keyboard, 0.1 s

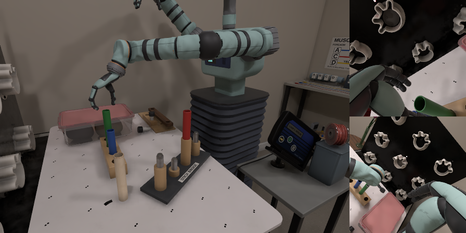R -107 -128 910, 0 100 0, -85 0 -52, 81, tips 13 -10 103, 18 89 104, 3 89 105. L -250 215 666, 0 100 0, 68 0 73, 54, tips 13 -6 105, 18 -73 105, 3 -72 106. Base. Camera 429, 0 36 93, 100 -1 0

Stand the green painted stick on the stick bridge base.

L> f11
